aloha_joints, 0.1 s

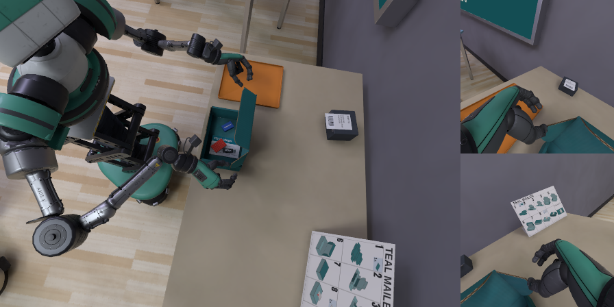R joints 76 59 -76 117 25 -69 139, 604 -187 992, 60 47 -64, 59 -81 -5, 31, tips 15 24 125, 24 69 125, 6 70 126, -10 40 66, -21 39 60. L joints 32 27 -19 117 6 -80 98, 604 185 995, 60 -48 -64, -60 -80 5, 31, tips 15 -23 125, 23 -70 125, 6 -69 125, -10 -40 66, -21 -39 60. Torso joints 246. Base. Camera 600 -392 1756, 0 33 -94, 99 16 5
[0.550, 0.463, -0.328, 2.039, 0.099, -1.394, 1.712, 0.32, 0.015, -0.023, 0.125, 0.023, -0.070, 0.125, 0.006, -0.069, 0.125, -0.010, -0.040, 0.066, -0.021, -0.039, 0.060, 1.331, 1.030, -1.325, 2.037, 0.432, -1.200, 2.433, 0.32, 0.015, 0.024, 0.125, 0.024, 0.069, 0.125, 0.006, 0.070, 0.126, -0.010, 0.040, 0.066, -0.021, 0.039, 0.060, 0.246, 0.000, 0.000, 0.000]

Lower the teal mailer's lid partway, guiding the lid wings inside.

[0.537, 0.608, -0.203, 1.916, 0.551, -1.142, 1.407, 0.32, 0.015, -0.023, 0.125, 0.023, -0.070, 0.125, 0.006, -0.069, 0.125, -0.010, -0.040, 0.066, -0.021, -0.039, 0.060, 1.337, 1.177, -1.328, 1.914, 0.715, -0.732, 2.064, 0.32, 0.015, 0.024, 0.125, 0.024, 0.070, 0.125, 0.006, 0.070, 0.126, -0.010, 0.040, 0.066, -0.021, 0.039, 0.060, 0.247, 0.000, 0.000, 0.000]
